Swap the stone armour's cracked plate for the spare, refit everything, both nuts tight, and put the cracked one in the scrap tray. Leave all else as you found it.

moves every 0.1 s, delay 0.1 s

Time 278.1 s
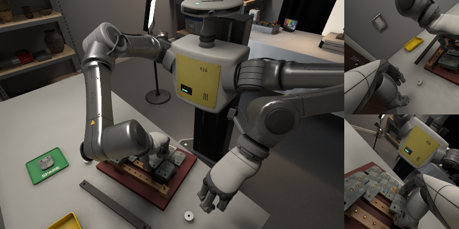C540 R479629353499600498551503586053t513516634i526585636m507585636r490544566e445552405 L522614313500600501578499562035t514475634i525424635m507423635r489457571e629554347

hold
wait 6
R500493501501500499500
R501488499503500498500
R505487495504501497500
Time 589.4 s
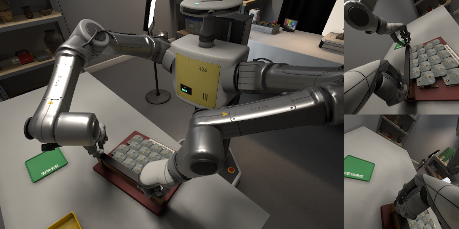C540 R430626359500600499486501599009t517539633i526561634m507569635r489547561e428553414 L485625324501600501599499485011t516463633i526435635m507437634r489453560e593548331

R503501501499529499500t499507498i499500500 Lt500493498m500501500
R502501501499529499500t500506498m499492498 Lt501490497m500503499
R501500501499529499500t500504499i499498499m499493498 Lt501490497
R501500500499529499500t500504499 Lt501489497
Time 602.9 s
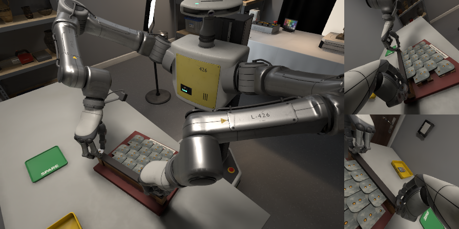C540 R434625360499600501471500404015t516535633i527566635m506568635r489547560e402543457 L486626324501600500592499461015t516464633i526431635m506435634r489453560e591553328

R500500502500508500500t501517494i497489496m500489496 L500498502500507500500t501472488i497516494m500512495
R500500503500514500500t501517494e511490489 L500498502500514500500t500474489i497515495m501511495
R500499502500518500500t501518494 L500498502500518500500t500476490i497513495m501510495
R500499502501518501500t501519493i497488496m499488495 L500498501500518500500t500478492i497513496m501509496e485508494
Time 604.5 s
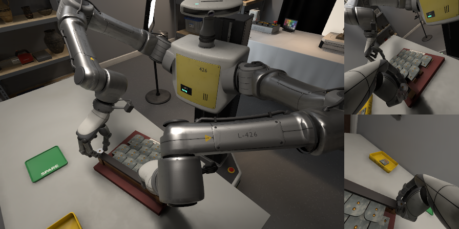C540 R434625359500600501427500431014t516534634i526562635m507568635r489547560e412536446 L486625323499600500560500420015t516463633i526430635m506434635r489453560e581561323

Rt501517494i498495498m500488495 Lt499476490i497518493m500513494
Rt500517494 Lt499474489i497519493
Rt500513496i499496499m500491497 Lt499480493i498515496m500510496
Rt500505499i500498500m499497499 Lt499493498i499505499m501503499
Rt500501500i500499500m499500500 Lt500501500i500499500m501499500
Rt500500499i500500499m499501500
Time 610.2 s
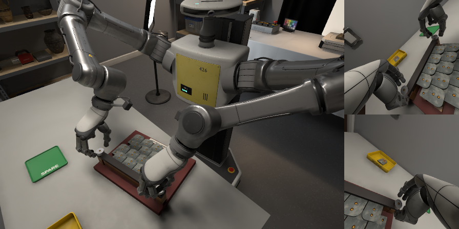C540 R433624360500600502427502432033t515526634i526576635m507575635r489543571e412536447 L486624326501600501589499545033t515474634i525425635m507425635r489456572e593544333

Rt500502500i500499500m500499500r500500501 L500504501
R500502502t499497500m500501500r500500501
R500500501t499494501 Lr500500501
hold
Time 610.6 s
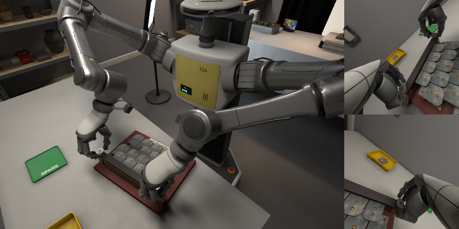C540 R433626360500600502427502432029t515529634i526574635m507573635r489543571e411537446 L486625325501600501589499545031t515473634i525425635m507426635r489456571e593545333

Rt500499500
hold
Rt501504500i500497500m500497500 Lt500497500i500503500m500504500
Ri500496500m500496500 Lt501496500i500505500m500505500
Rt501504500i500496500m500496500 Lt501496500i500505500m500505500
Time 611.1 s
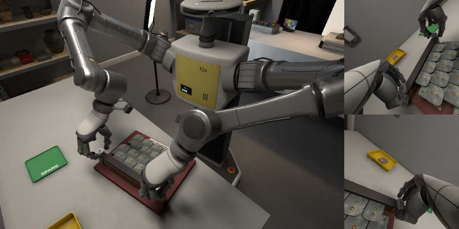C540 R433626360500600502427502432026t515529634i526572635m507572635r489543571e412537446 L486625325501600501589499545026t515471634i525428635m507429635r489456572e593545333

Rt501503500i500496500m500496500 Lt501496500i500505500m500505500
Rt500503500i500496500m500496500 Lt501497500i500505500m500504500
Rt500500501i500496500m500496500 Lt501497500m500500499
Rt501511497i499496499m500495498r500500499 Lt500495499i500503499m500504498r500500499
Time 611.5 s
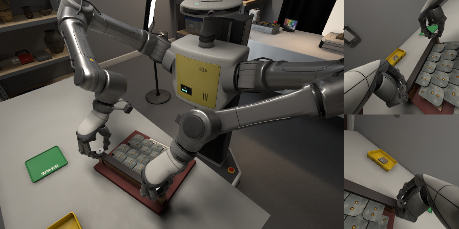C540 R433626360500600502427502432021t515531635i526567635m507568636r489543571e412537446 L486625325501600501589499545020t515468634i526432636m507431635r489456572e593545333

Rt502524491i498490496m499490495r500500497 L501500502t502481494i499509497m500510496r500500497
Rt504534485i497486494m499485492 Lt502476491i498512496m499513495
Rt503529488i498488495m499486493r500500497 Lt502477492r500500497
Rt502522492i499490497m500487494r500500497 Lt502475490i497513495m499514494r500500497
Rt502522492r500500497 Lt502479492i498512496m500512495r500500497
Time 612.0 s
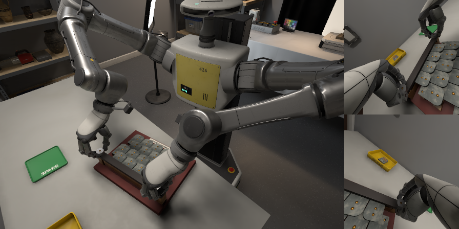C540 R433626360500600502427501432017t516534633i525566634m506569635r489544568e412537446 L486625325501600501589499545017t516466634i526433635m506432635r489456568e593545333

Rt502525491i498488497m500485494r500500497 Lt502479492r500500497
Rt501522492i498490497m499486494r500501497 Lt501479493r500500497
Rt501522492r500501497 Lt502476491i498513495m500514494r500499497
R500499502500501500500t501522493m499487495r500501497 L500499502500505500500t503471488i497516494m499516493r500499497
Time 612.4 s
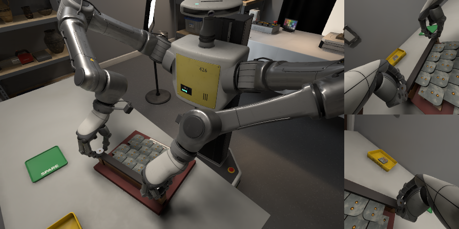C540 R433626360500600502427501432017t516534634i526566635m507568635r489544564e412537446 L486625325501600501589499545017t516466633i526433635m507432635r489456564e593545333

R499499502500503500500t502525491i498489496m500486494 L500499502500512500500t503469487r500499497
R499499502500504500500t502528490i498488496m499484493r500501498e504498495 L501499502500517500500t503470487r500499498
R500499502500505500500t503530488i498487495m499483492 L501499502500519500500t503470487
R500499502500505500500t502530488r500502499 L501499502500520500500t502471488i498518494r500499499e494491503
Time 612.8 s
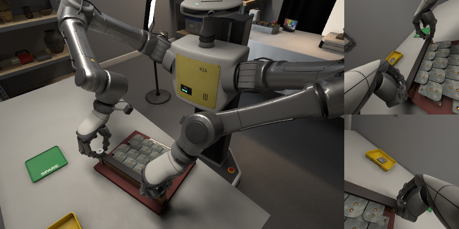C540 R433626360500600502424501435017t516534634i525565635m507568635r489545561e413535445 L486625325501600501596499529016t516465633i525432635m506433635r489454561e594544333

R499499502500505500500t502528489i498489496m499483492 L500499501500520500500t502472488i498519493
R500499502500504500500t502528489 L500499502500516500500t502473489
Rt502527489m499484492 Lt501475490i496516494m501513494
Rt502527490i498490497 Lt501476491i496515494m501512495
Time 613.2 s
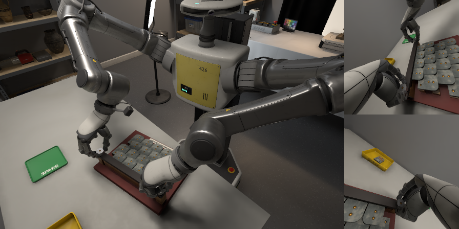C540 R433626360499600502421501439017t516534634i525565635m507569636r489547560e414535443 L486626325501600501600499505014t516464633i527433635m505435634r489454560e593542334

Rt502526490 Lt501478491m501511495
Rt502526490 Lt501478492i497515495
R499499502500502499500t501525491m498484493 L500499502499505500500t500479492m501510496
R500499502500504499500t501524491i498491496 L500499502499512500500t500478492
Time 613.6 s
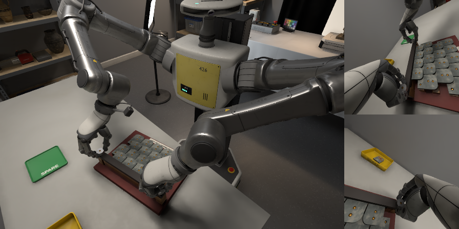C540 R433626360500600502420501440017t516534634i525565635m508569636r489547560e414535443 L486625325501600500600499503014t516464633i526432635m506434635r489454560e593542334

R500499502500505500500t501524492m498485493 L500500502500517500500t500478492
R500499503500505500500t501523492i499492497 L499499502500520499500t500479492
R499499502500505500500t502524491i499490497 L499499502500520499500t500481493i497515495m500509497
R499499502500505500500t502526490i498488496m500485494 L499499502500520500500t499482494i497514495m500508497
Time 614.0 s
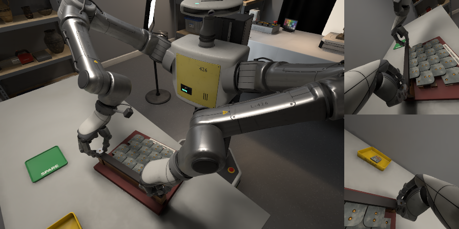C540 R433626360500600502416501445012t516537633i526563634m506567635r489547560e415535442 L486626324501600500597499478010t517462632i526434635m506437634r489454560e592547331

R499499502500504500500t502526490i498489496 L499499503500516500500t499483494m500506498e492512492
Rt502525490 L500499503500509500500t499484495i498512496m500504498e493506496
Rt502522492i498492497m500488495 Lt498487496i499510497m500501500e495502498
Rt501518494i498494498m500491497 Lt501489497i499508498m500503499
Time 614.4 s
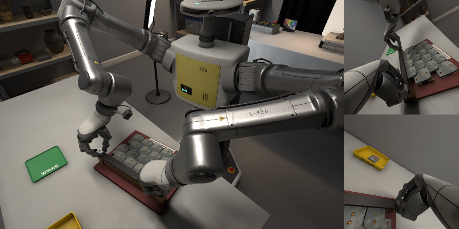C540 R433626360500600502414501448009t516537633i525562634m506564634r489547560e416535441 L486626324501600500593499464009t517462633i525434635m506439634r489454560e590550329

Rt501515495i499495499m500493498 Lt500491498i499507498m500502499
R500499502t501513496i499496499m500494498 Lt500494498i499506498m500501499
Rt500507498i500498499m500497498 Lt500497499i500503499m500501500
Rt500501500i500500499m500500499 Lt500500499i501500500m500500501
Rt500499500 Li500499500m500499500
Ri499501500m500501500 L500499502500500500500t500500499
Lt500501500i499499500m500498500
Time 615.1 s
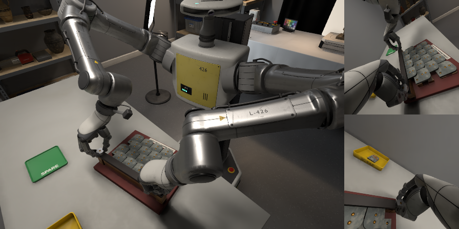C540 R433626360500600502414501448014t516535634i526564634m506566635r489547560e416534441 L486625324501600500593500463012t516464633i526433635m506439634r489454560e590550329

Rt500499500i500501500m500501500 Li500499500m500497500
Rt499495500i500505500m500505500 Lt499504501i500495500m500493501r500500501
Rt498490500i500511501m500510500r500498505 Lt498510501i500492500m501485501r500502505
Rt498490500i500514501m500512500 Lt498511501i500491500m501482501r500501506
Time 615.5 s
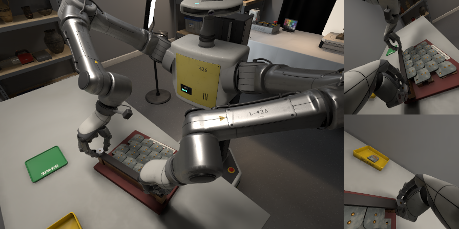C540 R433626360500600502414501448024t515530634i525569634m506571635r489546561e416534441 L486625325501600500593500463023t515469634i525428635m506431635r489454562e590550329

R500499501i500509501m500507501r500499506 Lt499507500m501490500r500501506
Ri500503500r500499506 Lm500498500r500501506
Lt500501500
Rr500499504 Lr500501503
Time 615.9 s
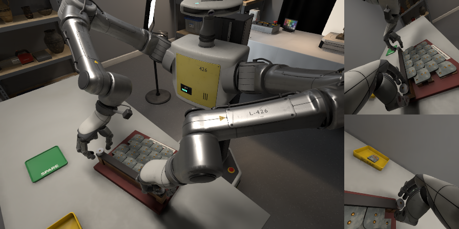C540 R433626360500600502414501448038t514524634i525578635m506579636r489544569e416535441 L486625325501600500593499463038t514476634i525422635m507421635r489456570e590550329

Rr500499502
Lr500500501
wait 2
R500495501 L500495502
R500491501 L501491502
R500488501 L500488502
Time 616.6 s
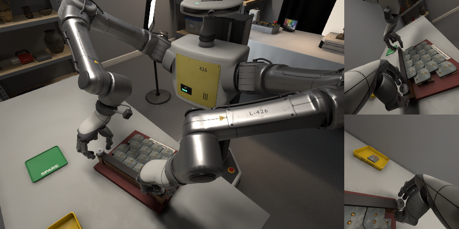C540 R433625360500600502414501448038t514524634i525578635m506579636r489543571e416534442 L486624325501600500593500464038t514477634i525422635m507422635r489456571e591550329

R500489502 L500489502
R500493502 L499492501
hold
R499499501
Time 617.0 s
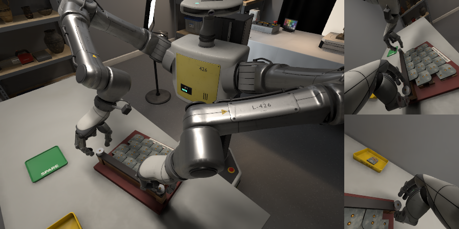C540 R433622360500600502415501448038t514524634i525578635m506579636r489543571e416533443 L486621325501600500593500464038t514477634i525422635m507422635r489456571e591549330

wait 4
L500499502
hold
R500498501 L500498502
R500490502499498500500 L500490502500496500500
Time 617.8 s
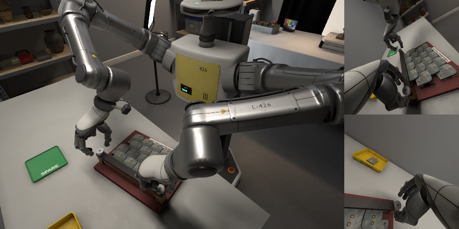C540 R433622360500600502414501448038t514524634i525578635m506579636r489543571e416533443 L486621325501600500593499464038t514477634i525422635m507422635r489456571e591549330

R499481503499495499500t500498500i500502500m501501499 L500481502499492500500
R499476506499492499500 L503475503499487500500e507484511
R499475508500490500500m500502500 L506474503500485500500t500502500i500498500m500499500e511482513
R498476511500487500500t499496500i500504500m500505500 L510477503500483500500t499505500i500495500m500495500
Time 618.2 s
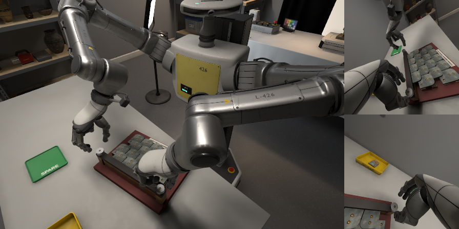C540 R433614361501600501419501441041t514522634i525579635m507579635r489543571e414531450 L487614325501600500597499476038t514477634i525422635m507422635r489456571e595543334

R497478514500485500500t500498500i500502500m500502500 L512481502500483500500t500501500i500498500m500499500
R495481517500484500500t499495500i500505500m500504500 L513484502499482500500t499503500i500497500m500497500
R495482519500483500500t500498500i500502500m500501500 L513485503499482500500t500501500i500499500m500499500
R495483519500483499500t499495500i500504500m500504500 L514486504500482500500t499505500i500495500m500495500
